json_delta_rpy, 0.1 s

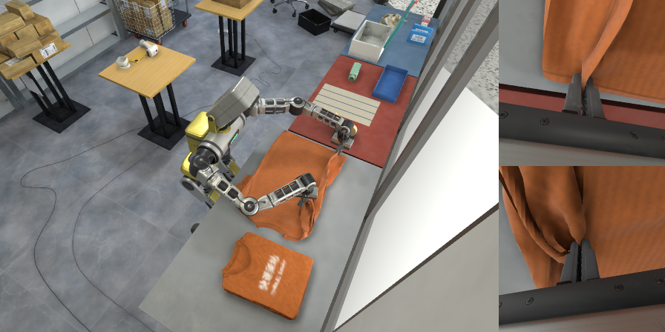R 533 -40 31, 3 14 -99, -96 -26 -6, 3. L 604 356 22, 3 0 -100, -99 14 -3, 4. Base. Camera 622 -901 1391, -26 55 -80, 90 43 1

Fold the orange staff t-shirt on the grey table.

{"right": {"position": {"x": -0.1, "y": -1.1, "z": 4.0}, "grip": 0.02}, "left": {"position": {"x": -0.1, "y": -0.1, "z": 1.4}, "grip": 0.00}}
